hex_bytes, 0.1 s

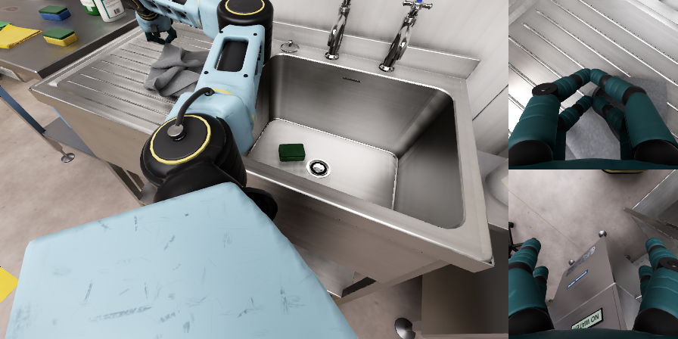R 427 267 -177, 0 100 0, -34 0 94, 112, tips 19 -66 131, 19 66 131, -19 66 131, -19 -66 131. L -283 317 758, -12 73 68, 98 -3 21, 0, tips 19 2 132, 19 -8 132, -19 -8 132, -19 8 132. Camera 1300, 0 80 59, 100 0 0

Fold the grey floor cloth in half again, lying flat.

80080080080080080000080080080080080080080080080080080080083B7B783C7B182F7D6FFF800800800800800800800800800800800800
